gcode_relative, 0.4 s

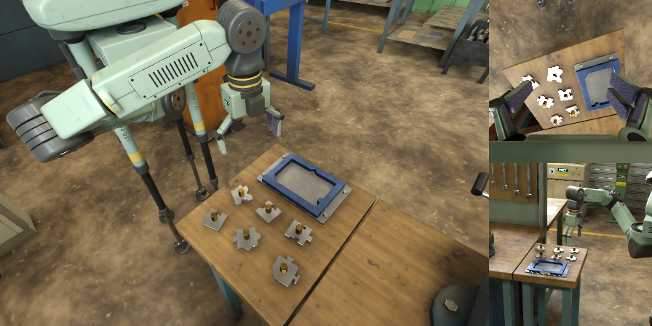R 566 70 143, 0 0 -100, 16 99 0, 120. Base. Camera 924 -182 523, -58 38 -72, 60 80 -7

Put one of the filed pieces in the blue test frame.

G91 G1 X7.4 Y-19.1 Z-16.3 A0.0 B0.1 C-13.9 S120.0
